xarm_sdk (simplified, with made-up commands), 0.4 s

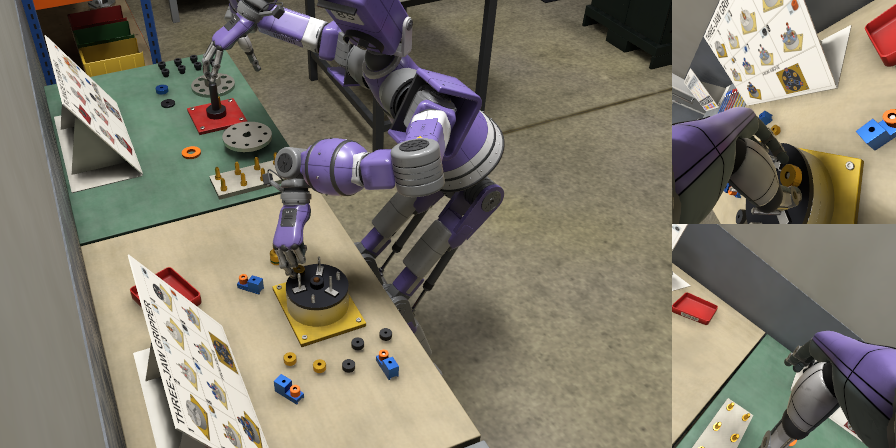R 422 -156 331, 0 0 -100, 100 0 0, 96, tips 15 -12 123, 21 106 124, 4 106 125, -13 107 122. L 469 310 98, -17 18 -97, -71 -70 0, 20, tips 15 -23 124, 16 -70 126, 7 -44 65, -11 -42 58. Base. Camera 888 1447 1211, -32 -70 -64, -90 43 -2
right.set_servo_cartesian([421.9, -156.4, 331.1, -179.9, 0.0, 90.0])
right.set_gripper_position(850)
right.move_thumb(14.9, -11.9, 123.1)
right.move_index(21.1, 105.6, 124.2)
right.move_middle(3.9, 106.2, 125.3)
right.move_ring(-12.6, 106.7, 121.6)
left.set_servo_cartesian([469.3, 309.5, 97.9, 180.0, 14.3, -45.4])
left.set_gripper_position(173)
left.move_thumb(15.0, -22.8, 124.5)
left.move_index(16.5, -70.2, 125.9)
left.move_middle(6.7, -44.5, 65.4)
left.move_ring(-10.7, -42.2, 57.5)
base.move(0.0, 0.0, 0.0)

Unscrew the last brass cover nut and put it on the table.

right.set_servo_cartesian([421.9, -155.8, 331.1, -179.9, 0.1, 90.0])
left.set_servo_cartesian([467.4, 310.5, 96.9, 180.0, 14.1, -95.5])
left.set_gripper_position(178)
left.move_thumb(15.4, -22.9, 124.5)
left.move_index(14.9, -71.3, 125.9)
left.move_middle(6.6, -43.3, 73.8)
left.move_ring(-9.7, -41.0, 64.8)
base.move(-0.1, 0.0, 0.0)
